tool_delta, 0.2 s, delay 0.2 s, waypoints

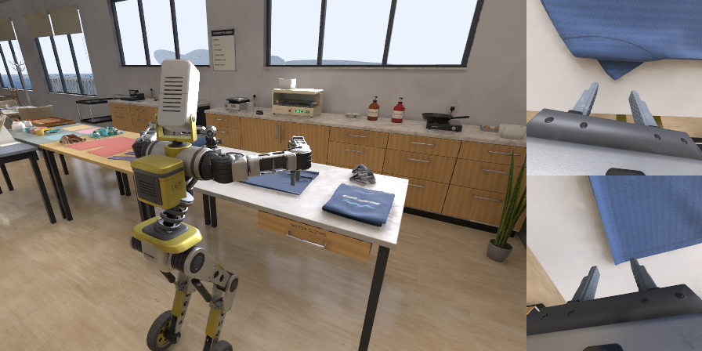R 172 548 1290, 0 100 -1, 50 1 87, 56. L -292 540 1479, 0 100 0, 76 0 -65, 56. Base. Camera 1448, 0 37 93, 100 -1 0

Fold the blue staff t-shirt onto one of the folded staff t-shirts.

R500520527499500500500 L514504536501500480500 B501500500
